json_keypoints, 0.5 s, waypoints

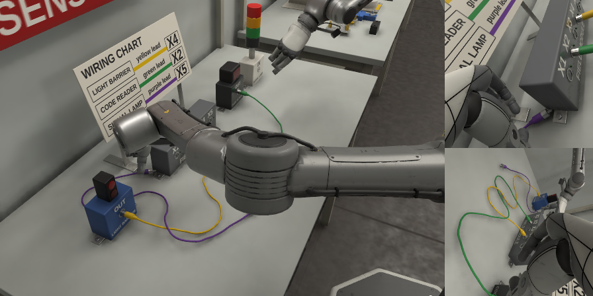R 594 -279 163, 50 -4 -87, 9 100 0, 12, tips 16 30 122, 18 71 124, 7 47 80, -11 44 71. L 825 175 65, 14 -2 -99, -58 81 -9, 12, tips 16 -30 122, 18 -71 124, 7 -47 80, -11 -44 71. Camera 336 808 731, 29 -72 -62, -93 -38 0
{"right": {"points": [534.8, -274.1, 266.7, 592.8, -295.3, 162.5, 595.7, -263.1, 162.6], "thumb": [16.3, 30.4, 122.4], "index": [17.7, 71.4, 124.1], "middle": [6.9, 46.6, 79.6], "ring": [-10.6, 43.7, 71.4]}, "left": {"points": [808.7, 176.5, 183.8, 815.8, 187.6, 63.4, 834.5, 161.5, 66.5], "thumb": [16.3, -30.4, 122.4], "index": [17.7, -71.1, 123.9], "middle": [7.1, -46.7, 79.8], "ring": [-11.0, -43.9, 70.7]}}

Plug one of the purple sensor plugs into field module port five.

{"right": {"points": [533.5, -274.5, 267.4, 591.6, -295.9, 163.3, 594.5, -263.3, 163.4], "thumb": [16.4, 29.6, 122.4], "index": [17.3, 72.0, 123.6], "middle": [6.9, 46.7, 79.9], "ring": [-10.6, 43.7, 71.1]}, "left": {"points": [823.7, 152.3, 135.1, 831.3, 162.5, 14.6, 850.2, 136.0, 18.0], "thumb": [16.6, -30.3, 122.5], "index": [18.2, -71.2, 123.9], "middle": [7.1, -47.0, 79.5], "ring": [-11.0, -44.2, 70.3]}}
